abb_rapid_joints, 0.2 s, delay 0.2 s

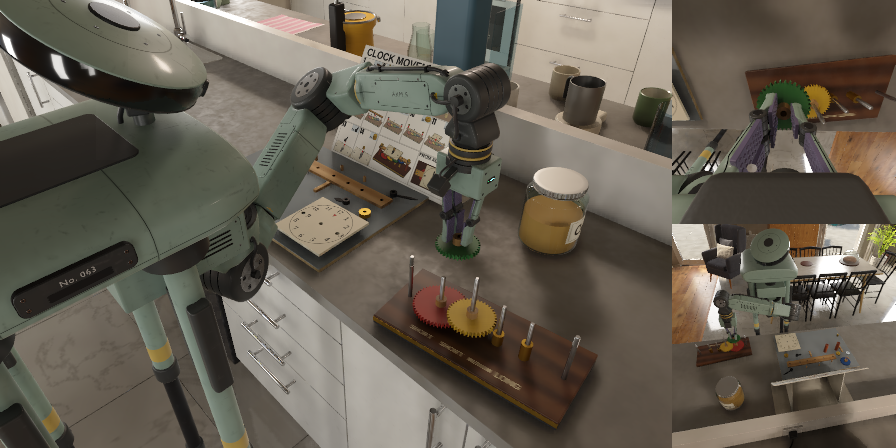R joints -20 119 64 104 -125 -105 -96, 527 -266 177, 0 0 -100, 2 -100 0, 17. Torso joints 615. Base. Camera -65 -660 719, 51 62 -60, 75 -66 -5
MoveAbsJ [-20.5,118.9,64.2,103.6,-125.2,-104.8,-95.7], vmax, fine, tool0;
g_MoveTo 16.5;
Set_torso [614.6];
Set_base [0.0,0.0,0.0];

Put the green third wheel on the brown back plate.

MoveAbsJ [-16.7,118.5,63.9,101.0,-124.4,-106.8,-98.1], vmax, fine, tool0;
g_MoveTo 8.7;
Set_base [0.2,0.0,0.0];
